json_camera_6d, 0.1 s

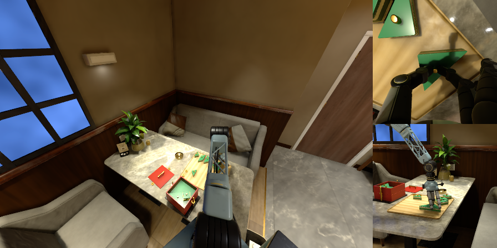R 337 441 1354, 0 84 55, 99 -7 11, 8, tips 0 -16 175, 30 112 167, 0 15 178, -30 113 166. Base. Camera 1173, 0 -84 -55
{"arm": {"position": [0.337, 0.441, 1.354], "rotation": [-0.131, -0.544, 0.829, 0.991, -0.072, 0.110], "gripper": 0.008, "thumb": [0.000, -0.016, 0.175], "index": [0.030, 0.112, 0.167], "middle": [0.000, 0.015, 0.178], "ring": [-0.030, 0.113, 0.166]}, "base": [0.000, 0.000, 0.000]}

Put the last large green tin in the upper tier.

{"arm": {"position": [0.336, 0.432, 1.348], "rotation": [-0.131, -0.544, 0.829, 0.991, -0.072, 0.110], "gripper": 0.000, "thumb": [0.000, -0.012, 0.174], "index": [0.030, 0.106, 0.171], "middle": [0.000, 0.008, 0.176], "ring": [-0.030, 0.105, 0.171]}, "base": [0.000, 0.000, 0.000]}
